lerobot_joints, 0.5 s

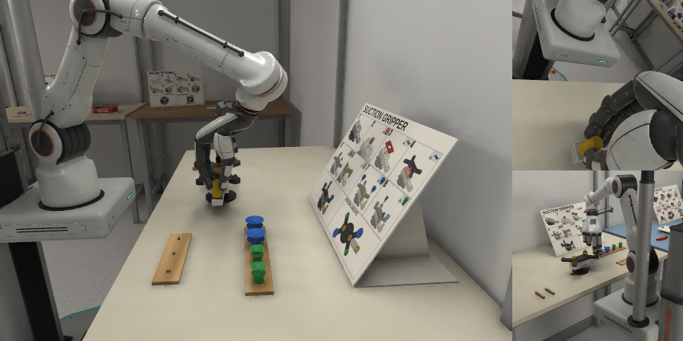R joints 20 26 90 -30 123 158, 487 -125 943, -1 -1 -100, -74 67 0, 11, tips 20 51 176, 34 83 177, 9 83 177, -14 61 79, -31 59 72. Torso joints 455. Base. Camera 559 -977 1253, 3 95 -31, 100 -4 -2
{"j1.pos": 19.8, "j2.pos": 25.5, "j3.pos": 90.2, "j4.pos": -29.8, "j5.pos": 122.6, "j6.pos": 158.2, "grip.pos": 8, "thumb_x.pos": 20.4, "thumb_y.pos": 51.1, "thumb_z.pos": 176.1, "index_x.pos": 33.8, "index_y.pos": 83.2, "index_z.pos": 177.1, "middle_x.pos": 8.6, "middle_y.pos": 82.7, "middle_z.pos": 176.5, "ring_x.pos": -14.3, "ring_y.pos": 61.2, "ring_z.pos": 79.0, "little_x.pos": -31.5, "little_y.pos": 59.4, "little_z.pos": 71.8, "t1.pos": 455.0, "forward.pos": 0.0, "left.pos": 0.0, "turn_left.pos": 0.0}

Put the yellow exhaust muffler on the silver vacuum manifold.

{"j1.pos": 20.3, "j2.pos": 25.5, "j3.pos": 90.4, "j4.pos": -28.9, "j5.pos": 122.6, "j6.pos": 157.9, "grip.pos": 12, "thumb_x.pos": 20.1, "thumb_y.pos": 47.5, "thumb_z.pos": 176.2, "index_x.pos": 34.1, "index_y.pos": 86.4, "index_z.pos": 177.1, "middle_x.pos": 8.5, "middle_y.pos": 86.1, "middle_z.pos": 176.6, "ring_x.pos": -14.6, "ring_y.pos": 60.9, "ring_z.pos": 79.5, "little_x.pos": -30.9, "little_y.pos": 59.4, "little_z.pos": 71.9, "t1.pos": 455.0, "forward.pos": 0.0, "left.pos": 0.1, "turn_left.pos": 0.0}
